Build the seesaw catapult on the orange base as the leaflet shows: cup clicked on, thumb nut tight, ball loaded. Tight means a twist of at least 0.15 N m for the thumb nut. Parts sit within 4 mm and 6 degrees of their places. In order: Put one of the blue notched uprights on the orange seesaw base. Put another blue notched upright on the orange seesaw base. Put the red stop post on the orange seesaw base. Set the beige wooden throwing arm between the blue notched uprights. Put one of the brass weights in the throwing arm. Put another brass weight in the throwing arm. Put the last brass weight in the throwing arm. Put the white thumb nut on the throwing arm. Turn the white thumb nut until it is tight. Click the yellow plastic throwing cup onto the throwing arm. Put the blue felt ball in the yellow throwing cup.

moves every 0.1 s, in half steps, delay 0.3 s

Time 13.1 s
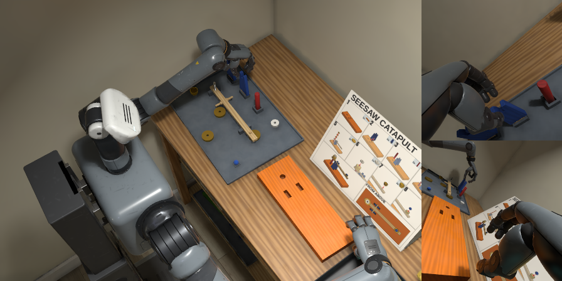C556 R563852395494587549490451586049t517514624i527580625m506580624r484581621e487835332 L490854558499600500414500449027t517474623i526431624m506431624r487460566e396847513

L500518500
L500508500
hold
hold
hold
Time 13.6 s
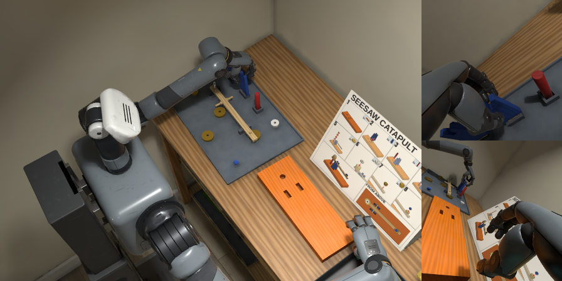C556 R563852395494587549490451586049t517514624i527580625m506580624r484581621e487835332 L490863558499600500414500449028t517475623i525431625m506431625r487460567e395849510

hold
Lt500498500i500503500m500503500
Lt500495500i500505500m500505500
Lm500505500
L500500500500502500500t500496500i500505500m500505500
Lt500497500i500505500m500505500
Lt500497500i500505500m500505500
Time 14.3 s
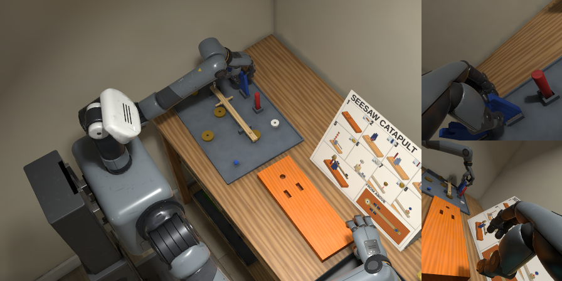C556 R563852395494587549490451586049t517514624i527580625m506580624r484581621e487835332 L490863558500600500414500449022t517473623i525435625m506435625r487460567e395849510

Lt500497500i500505500m500505500
Lt500497500i500505500m500505500
Lt500501500i499506500m500505500
Lt500494498i500503498m500503498
Lt502480493i499508496m500507495r500500497
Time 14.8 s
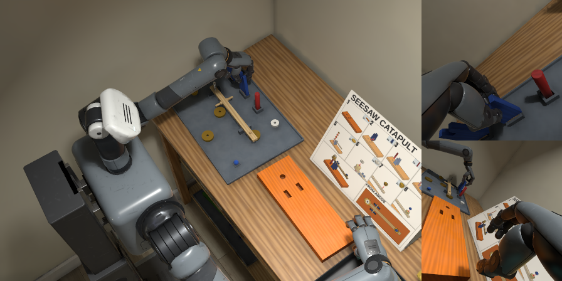C556 R563852395494587549490451586049t517514624i527580625m506580624r484581621e487835332 L490863558500600500414500449010t517469623i525442625m506442625r487460567e395849510

Lt504467487i499513494m500512493
Lt504467485i499515493m500514492r500500497
Li499517492m500515492r500500497
Lr500500497
Lr500500497
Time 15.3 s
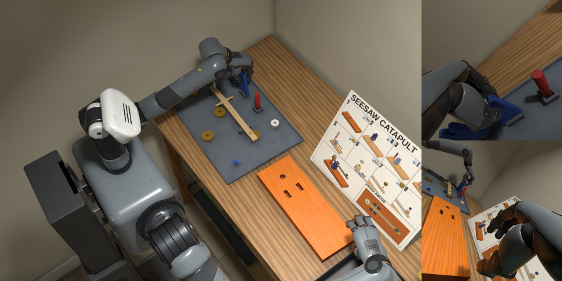C556 R563852395494587549490451586049t517514624i527580625m506580624r484581621e487835332 L490863558500600500414500449006t517466623i524443625m506444624r487460564e395849510

Lr500500497
hold
L499496501r500499497
L499490501
L500482500
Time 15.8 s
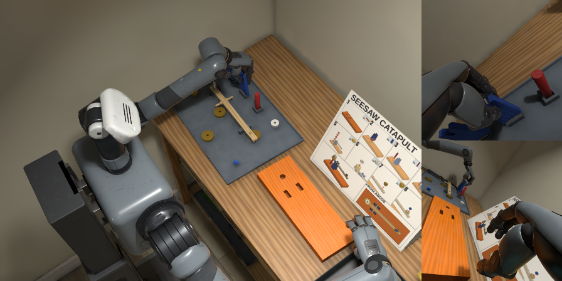C556 R563852395494587549490451586049t517514624i527580625m506580624r484581621e487835332 L490863558500600500414500449006t517465623i524443624m506444624r487460560e395849510

L500476497r500499499
L500468500
L500462500
L499456493
L495456483
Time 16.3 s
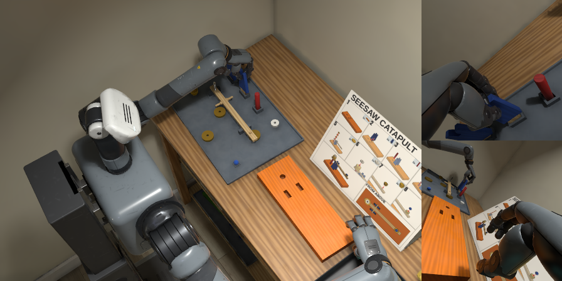C556 R563852395494587549490451586049t517514624i527580625m506580624r484581621e487835332 L490859558500600500414500449006t517465623i524443624m506444624r487458557e395849511

L489468457
L485480431
L487488418
L495492415
L512496415
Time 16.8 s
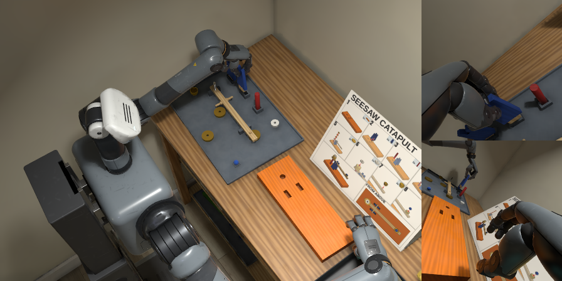C556 R563852396494587549490451586049t517514624i527580625m506580624r484581621e487835333 L489849551500600500414500449006t517465623i524443624m506443624r487458557e397847512

L529498418
L538500421
L542502420
L541502421
L541500421
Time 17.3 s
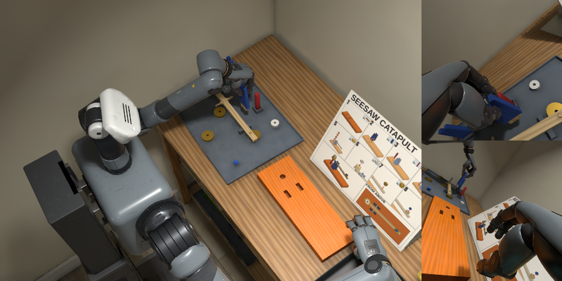C556 R563852395494587549490451586049t517514624i527580625m506580624r484581621e487835333 L492847528500600500414500449006t517465623i524443624m506444624r487458557e397852506

L541500421
L541500421
L541500418
L541500418
L542500420e544486491
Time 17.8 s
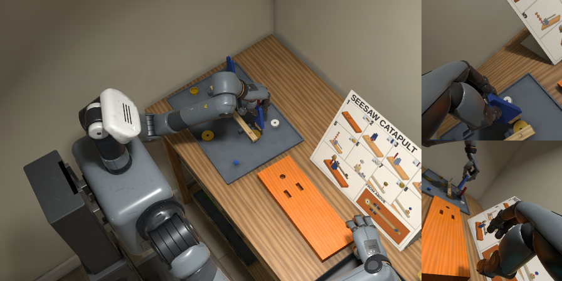C556 R563852395494587549490451586049t517514624i527580625m506580624r484581621e487835332 L503848506499600500414500449006t517465623i524443624m506444624r487458557e408852501

L543500421e544476508
L542500423e545470512
L539500423e549466510
L539500420e551466503
L541500421e555458502
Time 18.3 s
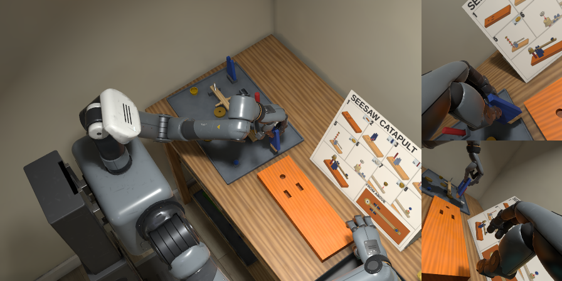C556 R563852395494587549490451586049t517514624i527580625m506580624r484581621e487835332 L515848484499600501414500449006t517465623i524443624m506444624r487458557e421849497

L542500420e559448506
L540500424e559442504
L535506438e548452498
L527512454e533464496
L514520475e517476506
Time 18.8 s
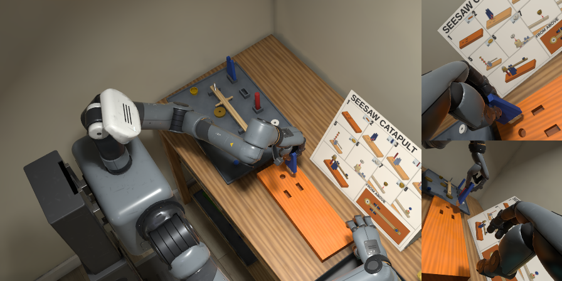C556 R563852395494587549490451586049t517514624i527580625m506580624r484581621e487835332 L527848462499600501414500449006t517465623i524443624m506443624r487458557e436837499

L504524493e504482516
L499522501e498492513
L499512501
L500506500
hold
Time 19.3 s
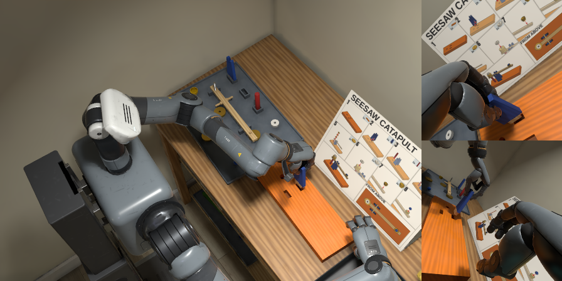C556 R563852395494587549490451586049t517514624i527580625m506580624r484581621e487835332 L532853453499600501414500449006t517465623i524443624m506443624r487458557e444828500

hold
hold
L499500499
L499502499
L500504500500502500500
L501506501
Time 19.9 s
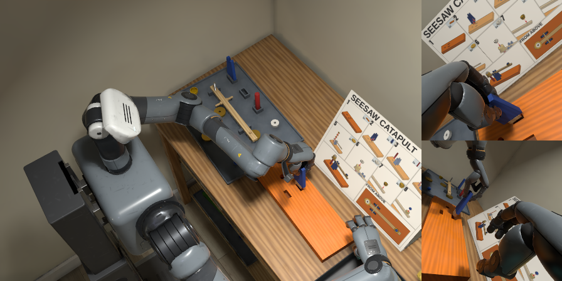C556 R563852395494587549490451586049t517514624i527580625m506580624r484581621e487835333 L532854454499600500414500449006t517465623i524443624m506443624r487458557e444828500

L500508500500502500500
L501508499500502500500
L500508500500502500500
L499508499t505469486i498518492r500499500
L500508500
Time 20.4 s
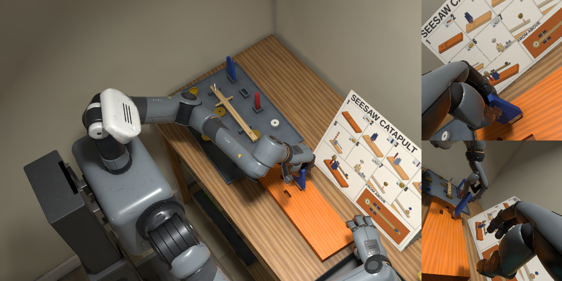C556 R563852395494587549490451586049t517514624i527580625m506580624r484581621e487835332 L532856453499600500413500451006t517465623i524443624m506443624r487458557e443828500

L500508500
L500510500
L500510500
L499512501
L497512500
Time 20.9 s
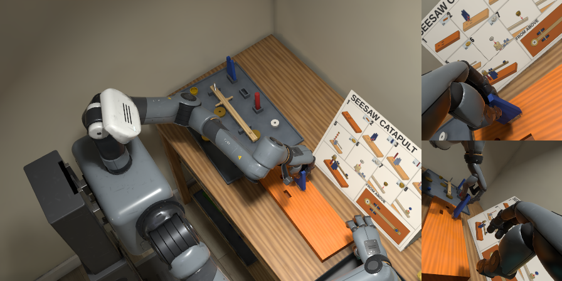C556 R563852395494587549490451586049t517514624i527580625m506580624r484581621e487835332 L532858453499600500413500451006t517465623i524443624m506444624r486457557e443829500

L499512499
L500510500
L500506500
L500506500
hold
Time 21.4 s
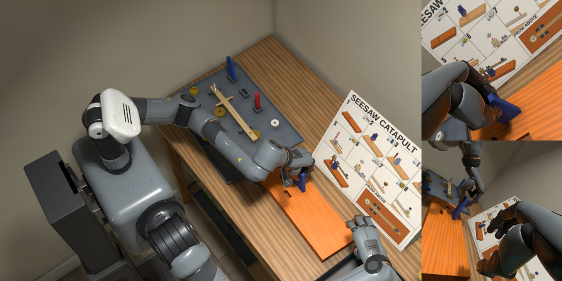C556 R563852395494587549490451586049t517514624i527580625m506580624r484581621e487835332 L532862453499600500413500451006t517465623i524443624m506444624r486457557e442830500

hold
hold
L499508501
L500510500
L499512499
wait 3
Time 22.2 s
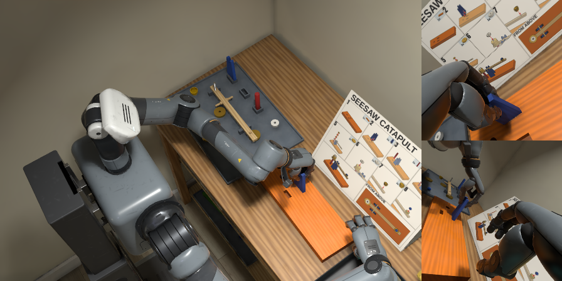C556 R563852395494587549490450586049t517514624i527580625m506580624r484581621e487834333 L532862453500600500413500451006t517465623i524443624m506444624r486457557e442830500

L500508500
L500506500
L500504500
L500500500
L500498500
L500496500
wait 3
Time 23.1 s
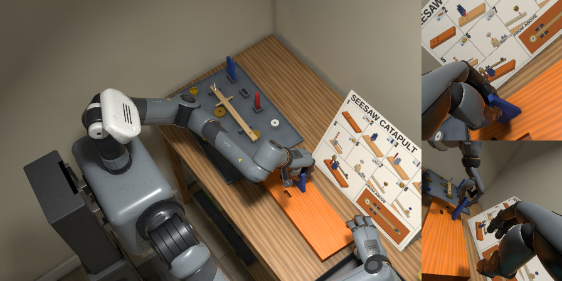C556 R563852395494587549490450586049t517514624i527580625m506580624r484581621e487835332 L532862453499600500413500451006t517465623i524443624m506444624r486457557e442830500

L500502500
L500506500
L497508500
L497510500
L500514500
L500516500
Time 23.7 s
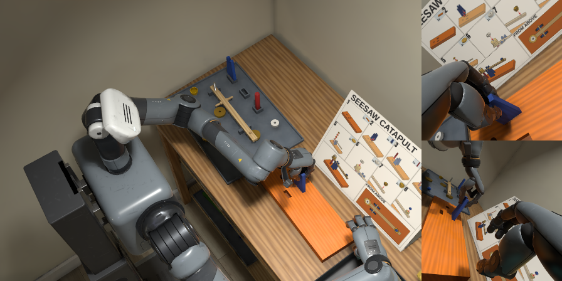C556 R563852395494587549490451586049t517514624i527580625m506580624r484581621e487834332 L532862453500600500413500451006t517465623i524443624m506444624r486457557e442830500

hold
hold
L499514501t502484495i499510497m500508497
L499512501t500500501i500501500m500501500
L499508501t500501500i500499500m500499500
L500504500t500500499i500498500m500498500
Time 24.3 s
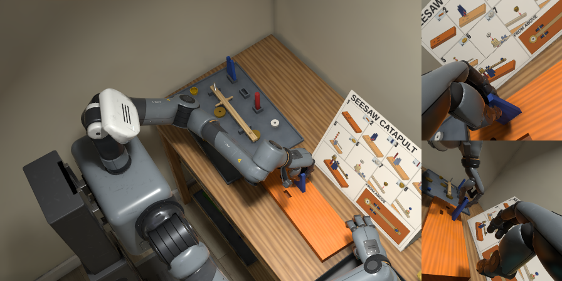C556 R563852395494587549490451586049t517514624i527580625m506580624r484581621e487834333 L532862453500600500413500451006t517465623i524443624m506444624r486457557e442831500

L500496500t500500499i500497500m500497500
L500494500t500502500i500497500m500497500
Lt500507500i501493500m500492500r500501504
L500498500t500506500r500501505
Lt500503500r500501505
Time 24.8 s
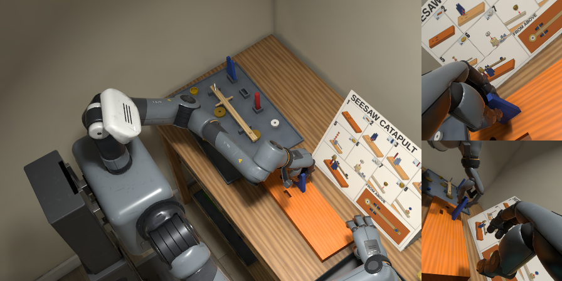C556 R563852395494587549490450586049t517514624i527580625m506580624r484581621e487835332 L532862453499600500413499451012t517468623i525440625m506441624r486457557e442831500

Li500498500r500501505
Lr500501504
Lr500501504
hold
hold
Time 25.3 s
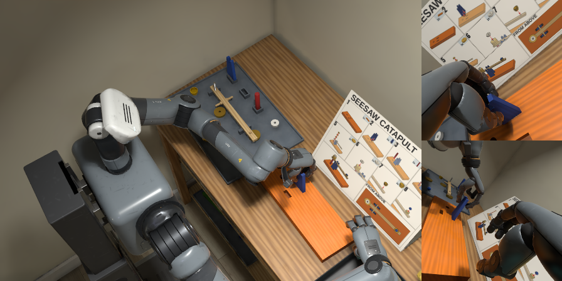C556 R563852395494587549490451586049t517514624i527580625m506580624r484581621e487835332 L532862453499600500413500451024t517474623i525433625m506433624r487459564e442831500

L499492501t500503500i500497500m500497500
L499482501
L500466500e510484504
L499454499
L497450503
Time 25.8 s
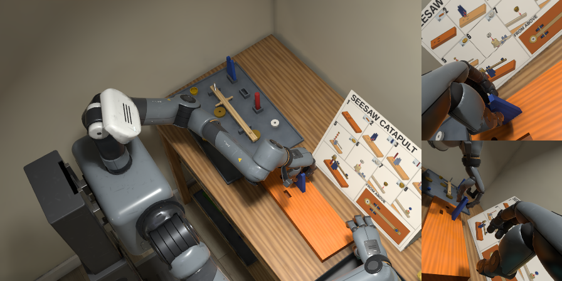C556 R563852395494587549490451586049t517514624i527580625m506580624r484581621e487835332 L532861453499600500413500451027t517475623i525432625m506432624r487460567e442830500

L496450510
L491456523
L484464538
L474480562
L465492584e451506559
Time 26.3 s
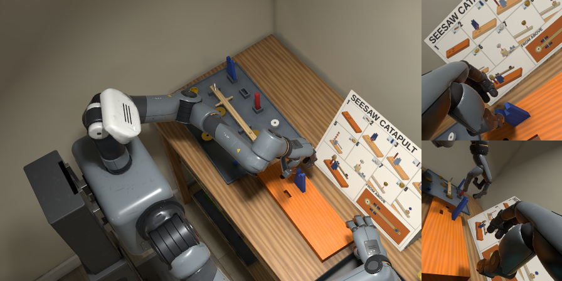C556 R563852395494587549490450586049t517514624i527580625m506580624r484581621e487834333 L531848455500600500413500451030t517477623i526430625m506430624r487460567e444827501

L459498596e440504564
L459500599e433504560
L459500599
L459500599
L456500598
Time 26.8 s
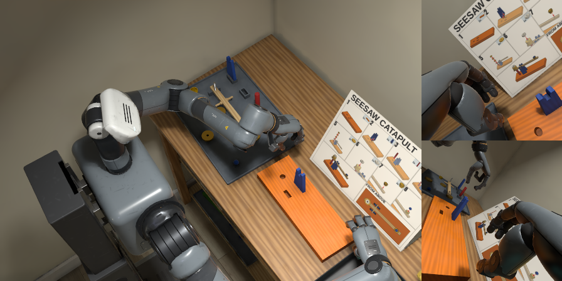C556 R563852395493587549490450586049t517514624i527580625m506580624r484581621e487835333 L522844475500600500413500451030t517477623i526430625m506430624r487460567e434827514

L458500597500498500500
L459502599e427488537
L461500600e427482535
L459498601
L458500600
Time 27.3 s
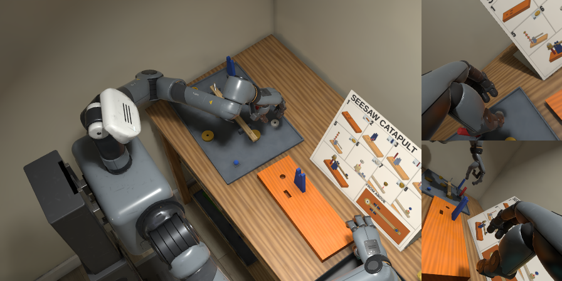C556 R563852395494587549490450586049t517514624i527580625m506580624r484581621e487834333 L511844502500600500413500451030t517477623i526430625m506430624r487460567e413828527

L458500597
L459500599
L459500599
L496496501499500499500 B500500501
L497498503
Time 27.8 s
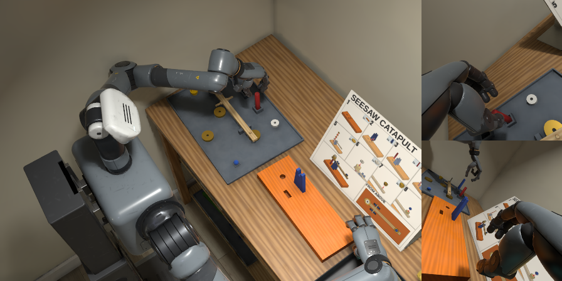C556 R563852395494587549490450586050t517514624i527580625m506580624r484581621e487835333 L501844528500600500413500451030t517477623i526430625m506430624r487460567e393823534

L499502501500500500500
R499498501
L499500501
Lt500496500i500505500m500504500
Li499506500m500505500
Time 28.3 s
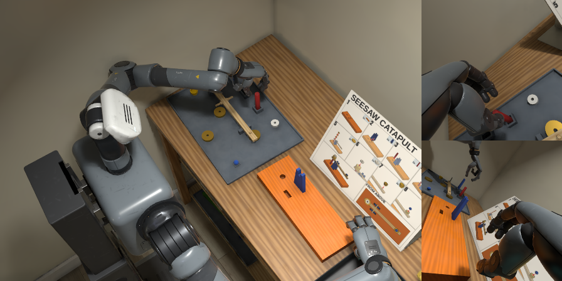C556 R563852395493587549490450586050t517514624i527580625m506580624r484581621e487835332 L500844528500600500413500451030t517477623i526430625m506430624r487460567e392823534

Lt500496500i499506500m500505500
Lt500497501i499506500m500505500
Lt500497501i499506500m500505500
Lt500496500i499506500m500505500
Lt500494500i499506500m500505500
Lt500494500i499506500m500505500
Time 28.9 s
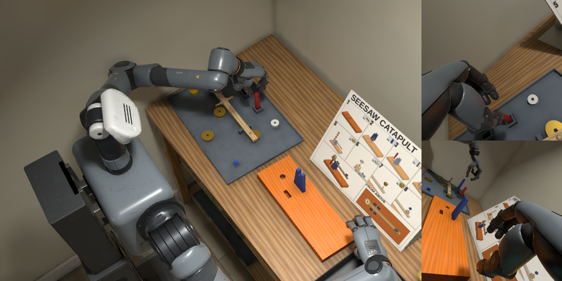C556 R563852395493587549490450586050t517514624i527580625m506580624r484581621e487835332 L500844528500600500413500451019t517472623i525437625m506436625r487460567e392823534

Lt500495500i499506499m500505500
Lt500494500m500505500
Lt500494500m500505500
Lt500494500
Lt501493497i500503499m500503498
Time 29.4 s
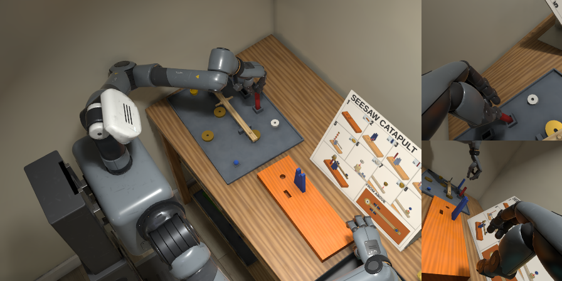C556 R563852395493587549490450586050t517514624i527580625m506580624r484581621e487835332 L500844528500600500413500451003t517465624i524447625m506444625r487460567e392823534

Lt502483493i499509497m500508496r500500497
Lt502485494i499508497m500507497
Lt501494498i500504498m500502499r500500497e503512494
L500498500t501497499i500502499m500499500r500500497e510536479
Lt500498499r500500497e517556463
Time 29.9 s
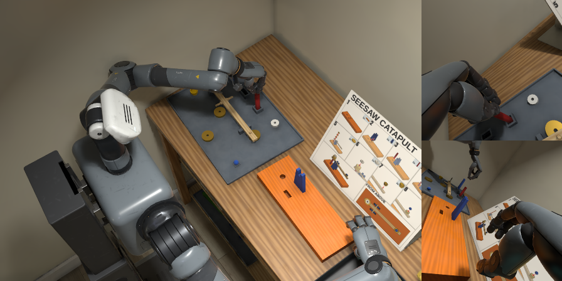C556 R563852395493587549490450586050t517514624i527580625m506580624r484581621e487835332 L500844528500600500413500451000t517458623i524448625m506450623r487460566e392823534

L501500499i500502500e522562456
R500502497 Lm500501500r500499499e526560452
Le527554448
Li500502499e529550447
Le532546444
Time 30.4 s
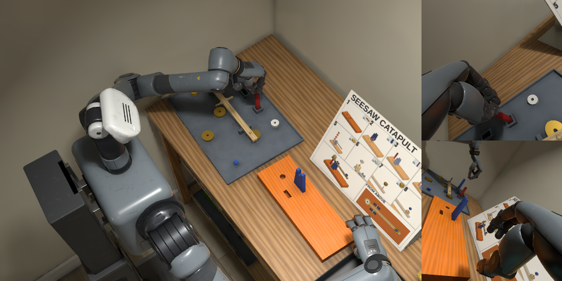C556 R563852396494587549490451586050t517514624i527580625m506580624r484581621e487835333 L500844528500600499413500451000t516459623i524448625m506450624r487459561e396833527

Li500502499e529536449
hold
hold
hold
L494500511
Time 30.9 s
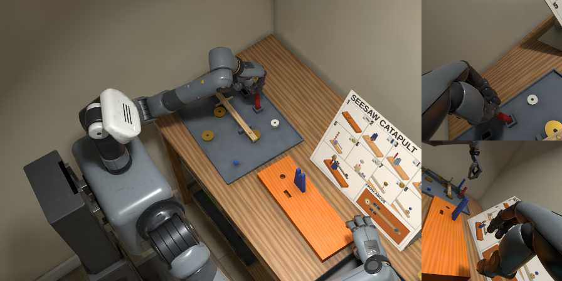C556 R563852395494587549490451586050t517514624i527580625m506580624r484581621e487835332 L500844528500600499413500451000t516459623i524448625m506450624r487459561e404846512

L490500527t501500500i500499500m500497500r500501501
L480500548t501509501i501489501m500488501r500501504
L469500569t500516500i502484500m500486500r500501505
L467502580t500516500i501486500m500483500r500500505
R500500503 L465502584i501490499m500489500
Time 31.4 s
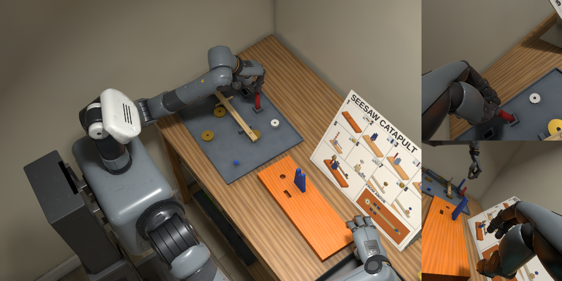C556 R563852395494587549490450586050t517514624i527580625m506580624r484581621e487835332 L499844531500600499413500451000t516460623i524448625m506449624r487459561e403846512

R500500503 L465502582r500500501
R500500500 L467502580501498501500i500497500
L467502580
L465502579
L465504576
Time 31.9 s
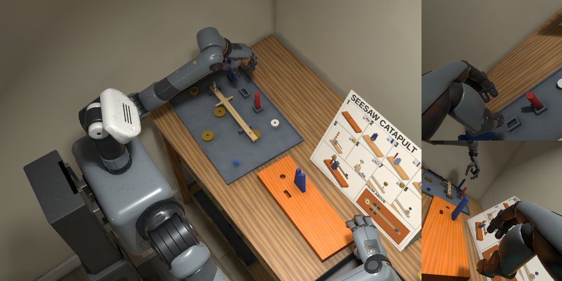C556 R563852396494587549490450586050t517514624i527580625m506580624r484581621e487835333 L490845552500600499413500451030t517477623i526430624m506430624r487460567e396844517

L469508569
L478516552
L487528532
L493536515
L497540506
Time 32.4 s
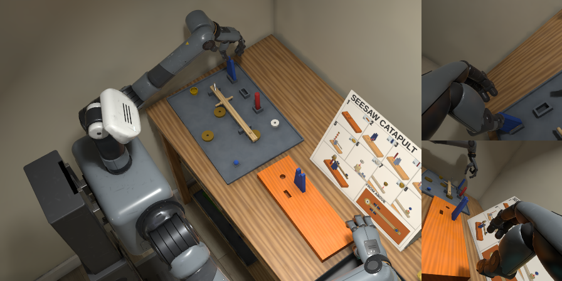C556 R563852395494587549490450586050t517514624i527580625m506580624r484581621e487835332 L481846573500600500413499450032t517477623i526429625m506429624r487460567e392840522

L499540501
L500538500
L499530499
L500518500
L500510500
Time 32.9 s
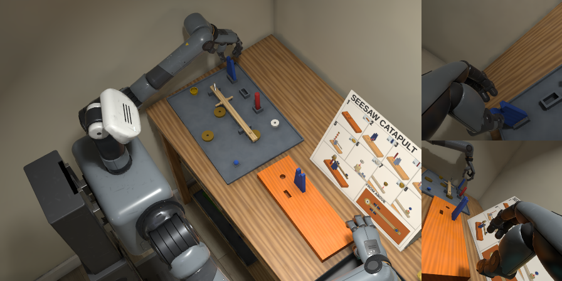C556 R563852395494587549490451586050t517514624i527580625m506580624r484581621e487835332 L479856578500600500413499450032t517477623i526429625m506429624r487460567e390842520

hold
hold
hold
L499498499t500495500i500505500m500505500
hold
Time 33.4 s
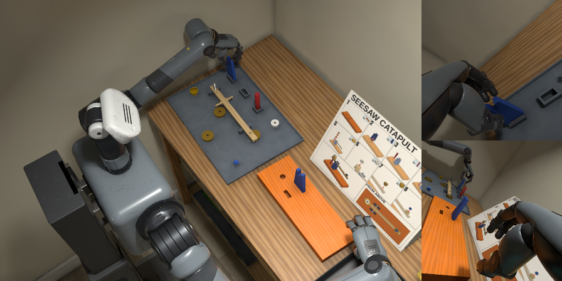C556 R563852395494587549490451586050t517514624i527580625m506580624r484581621e487835332 L479860578500600500413499450032t517477623i526429625m506429624r487460567e389843519

Li500505500m500505500
Lt500496500i500505500m500505500
Li500505500m500505500
Lt500497500i499505500m500505500
Lt500497500i499505500m500505500
Lt500496500i499505500m500505500
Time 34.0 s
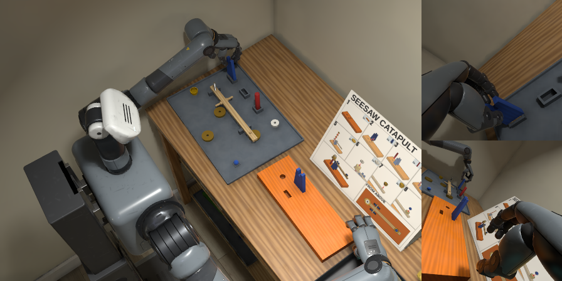C556 R563852395494587549490451586050t517514624i527580625m506580624r484581621e487835332 L479860578500600500413500450019t517471623i525436625m506436624r487460567e389843519

Lt500496500i499506500m500505500
Lt500496500i499506500m500505500
Lt501494498i500504498m500502498
Lt502481493i499509496m500507496r500500497
Lt504469486i499514493m500512492
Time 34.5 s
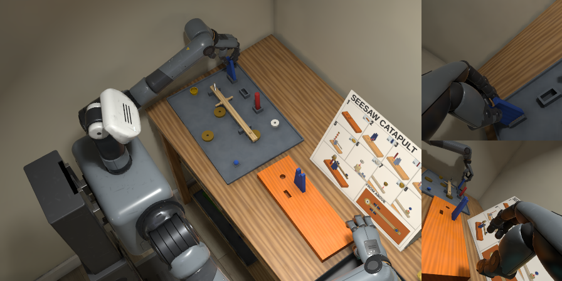C556 R563852395494587549490451586050t517514624i527580625m506580624r484581621e487835332 L479860578500600500413500450009t517468624i524443625m506443625r487460567e389843519

Lt504468485i499516492m500515492r500500497
Lt504468485i499518492r500500497
Lm500515492r500500497
Lt505469486r500500497
L499496501r500500497
